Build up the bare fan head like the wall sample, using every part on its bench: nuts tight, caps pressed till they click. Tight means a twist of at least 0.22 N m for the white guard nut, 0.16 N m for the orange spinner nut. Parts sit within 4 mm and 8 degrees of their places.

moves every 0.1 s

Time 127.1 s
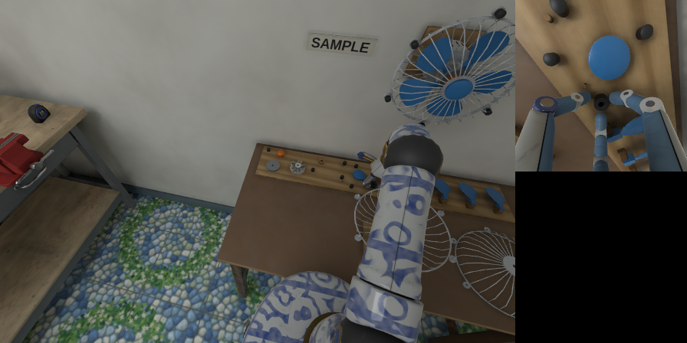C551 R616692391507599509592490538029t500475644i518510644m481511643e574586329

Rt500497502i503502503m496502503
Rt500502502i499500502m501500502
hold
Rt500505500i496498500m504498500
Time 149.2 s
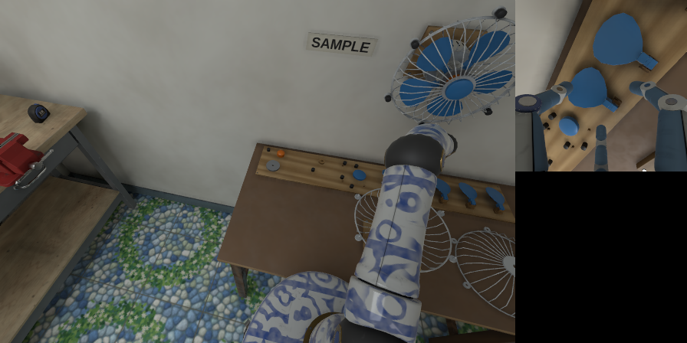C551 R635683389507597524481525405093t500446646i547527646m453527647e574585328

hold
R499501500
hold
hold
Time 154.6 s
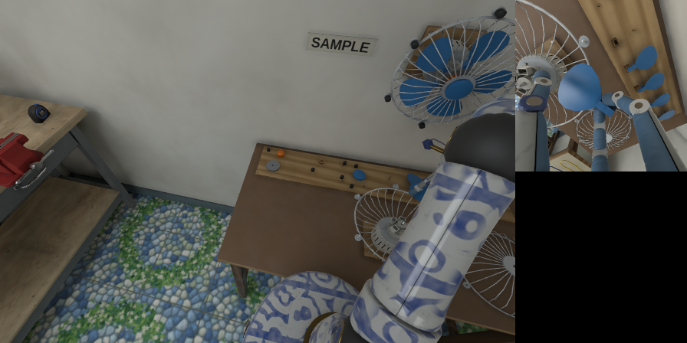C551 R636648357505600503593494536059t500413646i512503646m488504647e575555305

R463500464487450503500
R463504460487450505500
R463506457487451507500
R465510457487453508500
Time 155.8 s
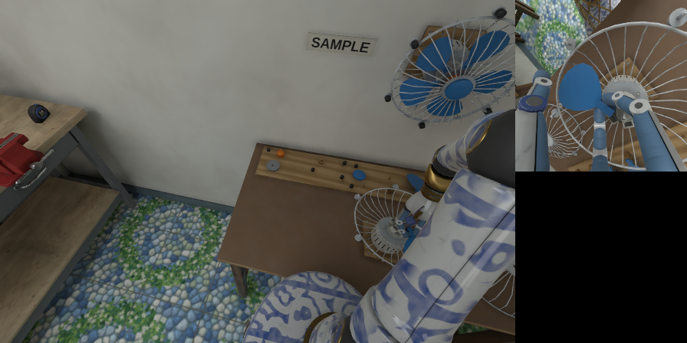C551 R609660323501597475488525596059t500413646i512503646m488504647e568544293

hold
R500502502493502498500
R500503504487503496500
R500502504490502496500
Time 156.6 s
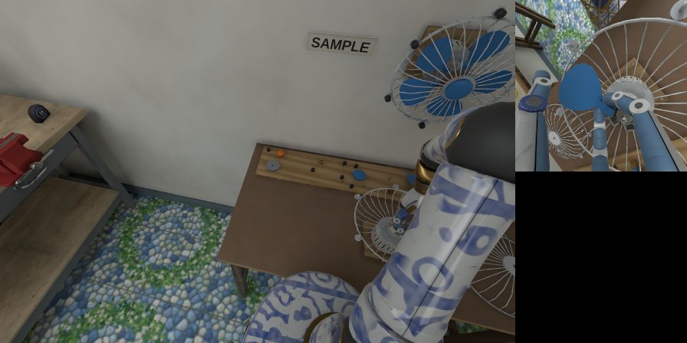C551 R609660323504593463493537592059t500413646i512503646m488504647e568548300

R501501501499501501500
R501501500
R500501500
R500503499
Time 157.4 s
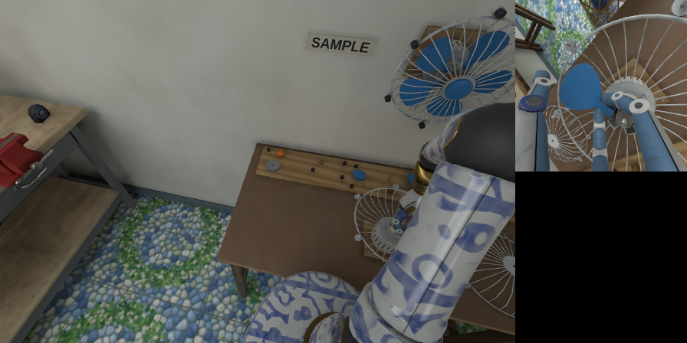C551 R609662324503592462493538592059t500413646i512503646m488504647e569549301

hold
R500503501498499499500
R499506501497499499500
R499507501
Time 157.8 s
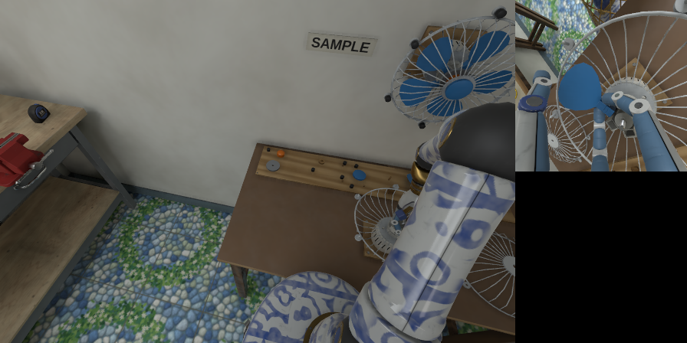C551 R609664324504592460493540591059t500413646i512503646m488504647e569550303

R500505500
R500503500
hold
hold
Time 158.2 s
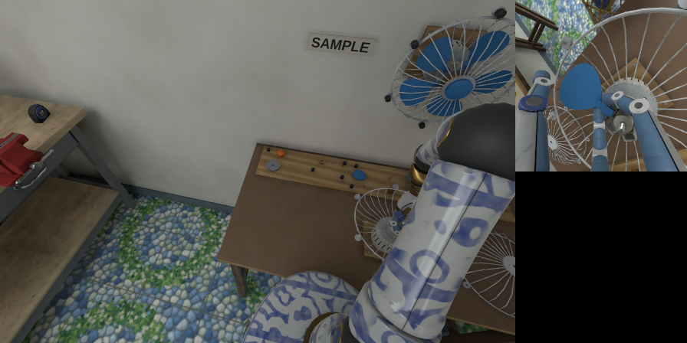C551 R609665324504591459493541591059t500413646i512503646m488504646e569551304

hold
Ri506504499m494504499
hold
Ri506504499m494504499
Ri506504499m492504500
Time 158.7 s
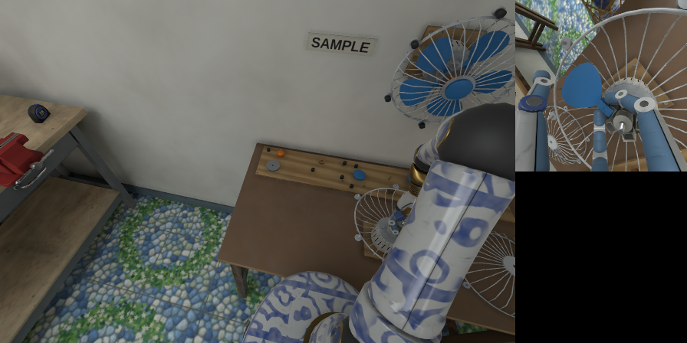C551 R609665324504591460493541591065t500413646i516506645m484506645e569551304

Ri508504500m492505502
Ri505503501m491505503
Ri502501502m496502502
Rm501500501
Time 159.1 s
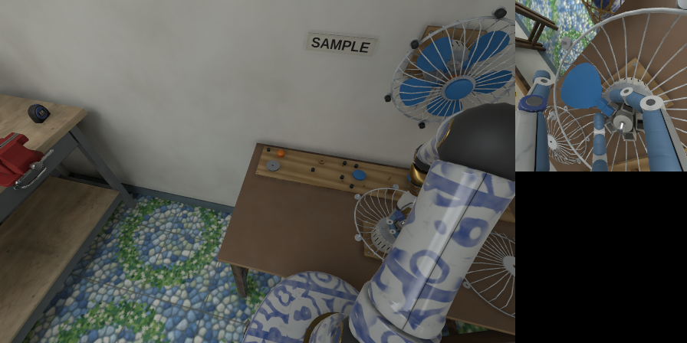C551 R609665324504591460493541591077t500413646i523509645m475511647e569551304

Rm505498500
Ri498499500m505498499
Ri497499500m506497498
Ri497499499m508497497
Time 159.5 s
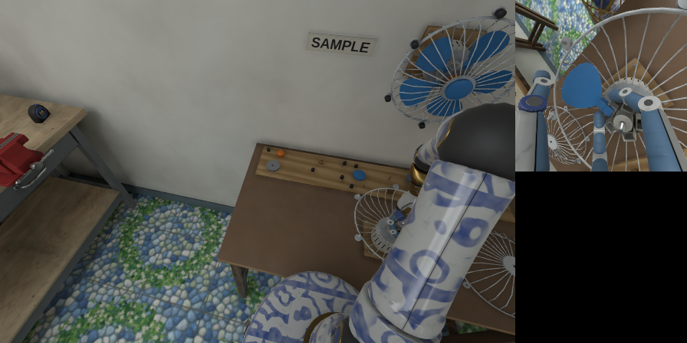C551 R609665324504591460493541591074t500413646i522509646m478509647e569551304

R500498500t500501500m508497497
R500490501i498501499m504499498
R501481501t500501500i500501500m498501501
R503477501500502499500i501502501m496503502
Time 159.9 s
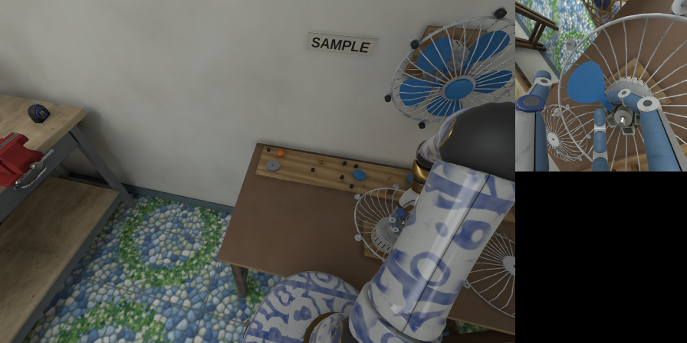C551 R609662324504591460493541591066t500414646i520508645m485506644e568549302

R507478503502507497500i501502501m496504502
R519484510506519492500i500502501
R530490517509531488500m498503500
R536494523511539486500i500501501
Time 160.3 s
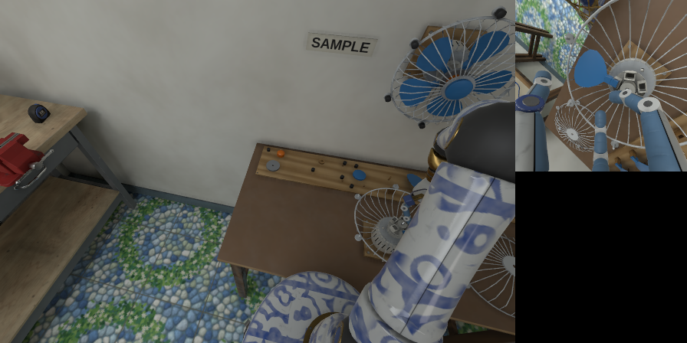C551 R617654329504594466521533592071t500415646i520510646m481510646e569549301

R538495526513542486500
R538496529514543487500
R538498531514544489500
R536500532514545491500
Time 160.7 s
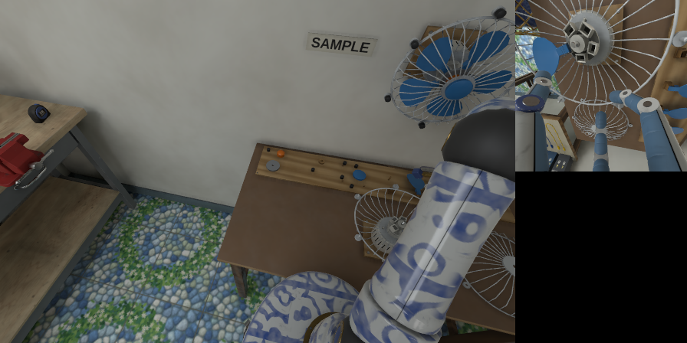C551 R631653340505598479572511569072t500415646i520511647m480511646e574555306

R532501531514545492500
R529503531513546493500
R527506533513546495500
R524510532514546497500
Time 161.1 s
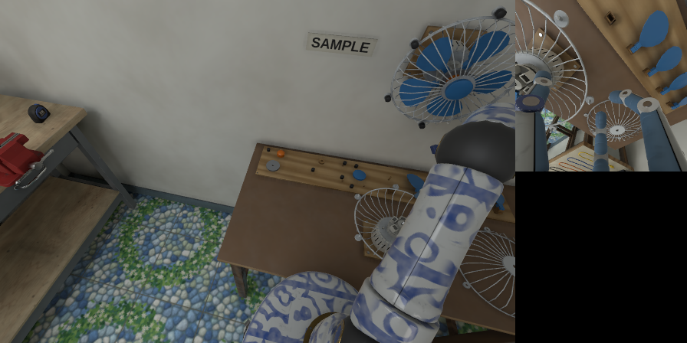C551 R646654356506600495600494500072t500415646i520511647m480511646e581566312

R521514529514546499500
R518519526513547501500
R515524526512547502500
R511528525512548503500
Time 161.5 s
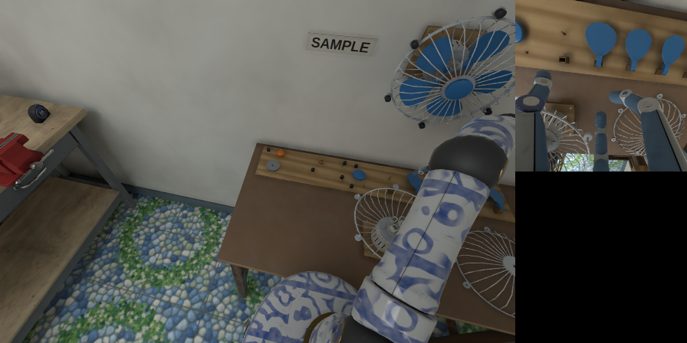C551 R654660367507600507582499442072t500415646i520511647m480511646e587577317

R507531524512548505500
R505531523511547507500
R503530523511546508500
R501529521510543508500
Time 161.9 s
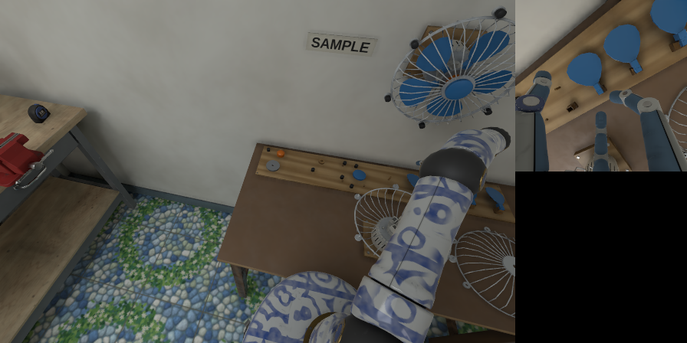C551 R657674378507598519516518403072t500415646i520511647m480512646e589588321

R501528517508537507500
R500524511505523505500
R499518506503509502500
R499510502
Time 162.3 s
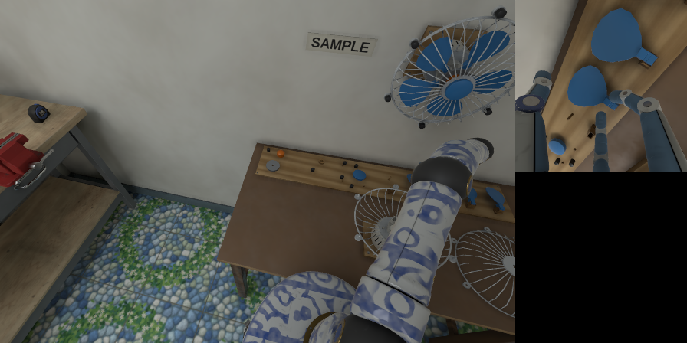C551 R657683383507597523480524405072t500415646i520511647m480511646e591596323

hold
hold
hold
R499502498t500499500
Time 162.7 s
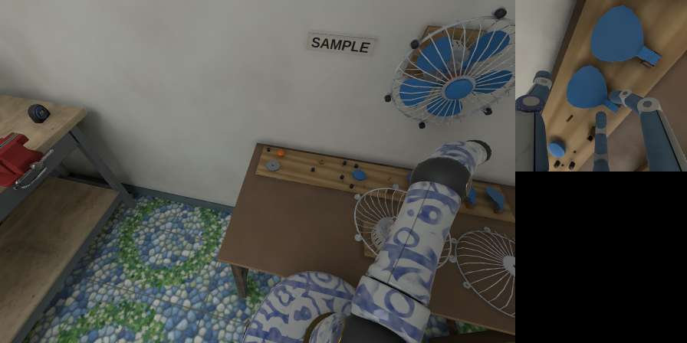C551 R657685383508597524479525406072t500415646i520511647m480511646e591596323

R498505497
R498508498
R499511500
R500510500
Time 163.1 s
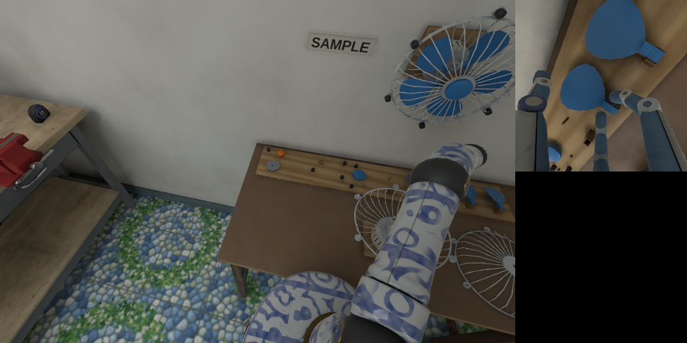C551 R656688383508597524479525406073t500413646i520511647m480511646e590596323

R500507500
R500503499
hold
R500500500
hold
Ri492496500m506497501
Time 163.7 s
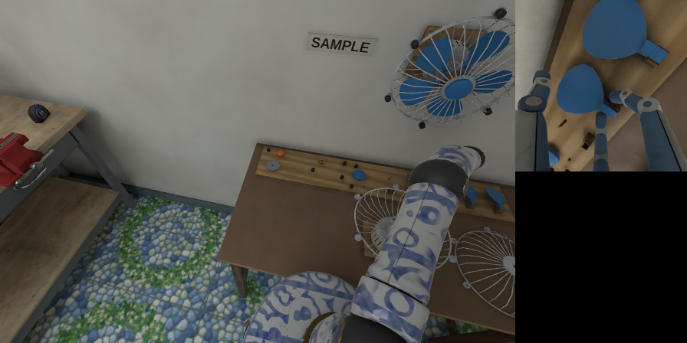C551 R657690383508597524479525406073t500413646i520511647m480511646e591598323

Ri491495499m508496500
Ri490495498m508495499
Ri489494496m510494497
Ri489494495m511494496
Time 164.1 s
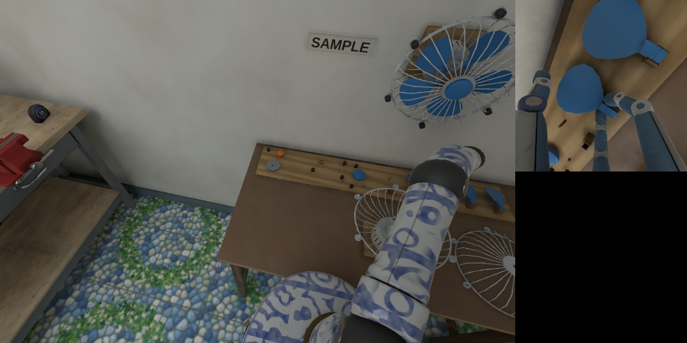C551 R657690383508597524479525406061t500413646i512506646m486507647e591598323

Ri488495495
Rm511496495
hold
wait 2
R499488501
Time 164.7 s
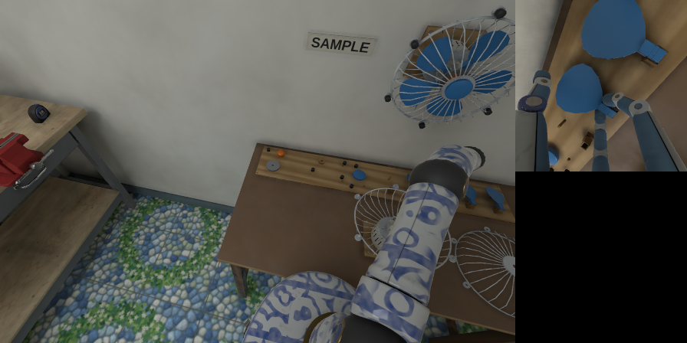C551 R657690382508597524479525405059t500414646i511505646m487506647e591598323

R497477501500498500500
R491474498496489501500
R485478494491479503500
R484476487489469504500
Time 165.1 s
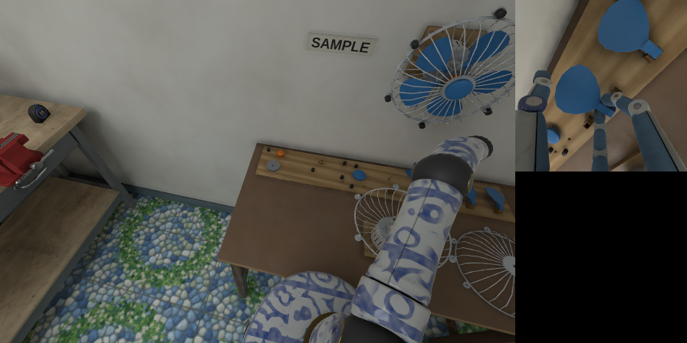C551 R654682382504598521490521403059t500414646i511503646m487505647e590593323

R486471479489463505500e504497496
R490462473492460505500
R492456470495459505500
R486455469498458505500
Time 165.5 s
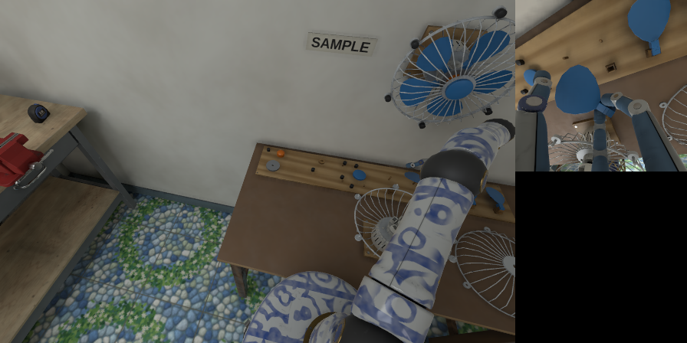C551 R647666371490599506548510413059t500414646i511503646m487505647e590586319

R477459469500458504500
R466468468501458504500
R459477466502460504500
R455486465503462504500
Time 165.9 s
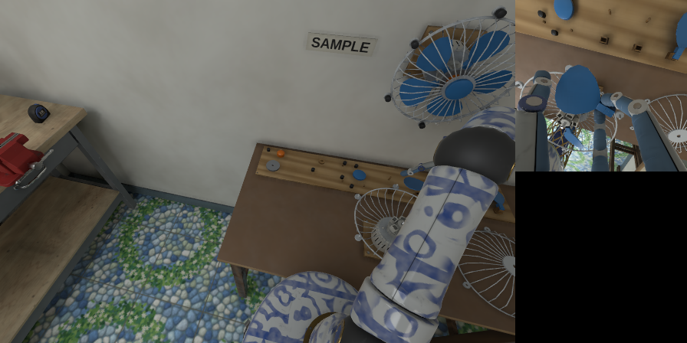C551 R634652358484599500588515456059t500414646i511503646m487505647e581566312

R454491465503464504500
R455497465503467504500
R455501465502468505500
R457504466502470505500
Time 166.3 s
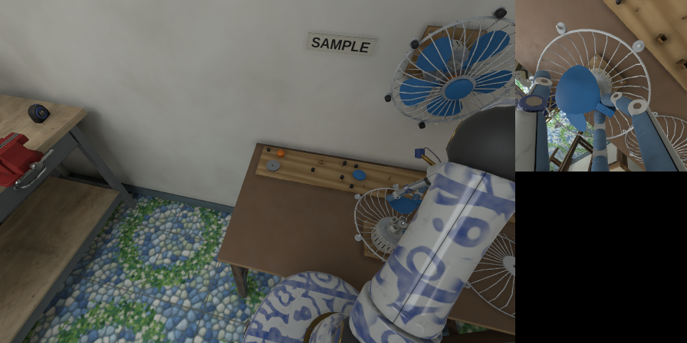C551 R614650343480598497598520505059t500414646i511503646m487505647e571550301

R459506468502472505500
R467510473502478505500
R478514481501486504500
R489517490500493502500
